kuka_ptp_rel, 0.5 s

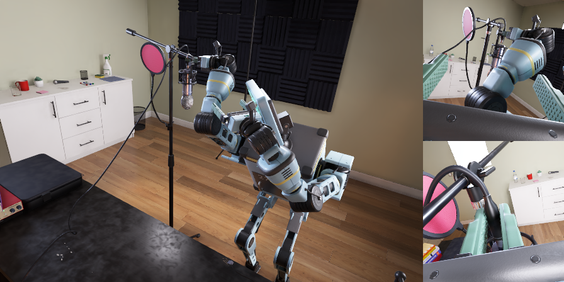R joints 159 3 8 107 102 90 -46, 188 -516 647, 16 -99 2, -99 -16 -5, 17. L joints 131 -7 -29 63 -47 63 -37, 466 -123 560, -45 -86 26, -88 47 1, 110. Torso joints 227. Camera 1320 334 855, -78 -47 -41, -54 84 6

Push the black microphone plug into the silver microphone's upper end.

R: PTP_REL {A1 -0.20, A2 -0.10, A3 -0.06, A4 0.46, A5 -0.08, A6 0.09, A7 -0.24}
R: GRIP(8.9)
